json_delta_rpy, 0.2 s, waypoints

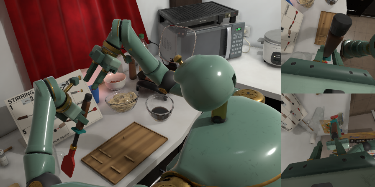R 520 16 1352, 32 57 -76, -95 21 -24, 41. L 526 84 1230, 7 -52 -85, -98 10 -14, 26. Base. Camera -174 564 1801, 56 -65 -51, -79 -61 -8

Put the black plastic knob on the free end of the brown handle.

{"right": {"position": {"x": -9.4, "y": 3.8, "z": -1.7}, "rotation": {"roll": -6.9, "pitch": 1.3, "yaw": 5.9}}, "left": {"position": {"x": 0.2, "y": 3.2, "z": 1.9}, "rotation": {"roll": 0.7, "pitch": -1.3, "yaw": -0.8}, "grip": 0.00}, "base": {"forward": 0.0, "left": 0.2, "turn_left": 0.0}}
